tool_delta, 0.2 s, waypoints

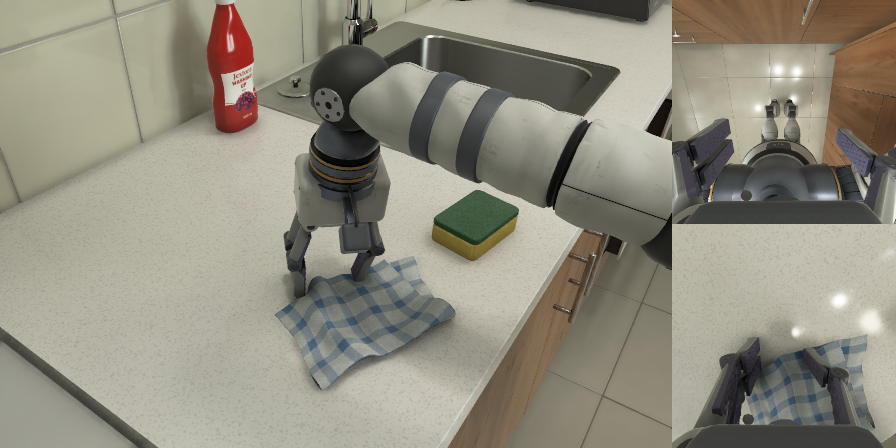R -3 427 498, -7 98 16, 98 5 17, 61. L 495 239 163, 0 100 0, -82 0 58, 120. Camera 456, 0 59 81, 100 0 0

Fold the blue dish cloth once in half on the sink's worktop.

R500495503501500500516 L500500500
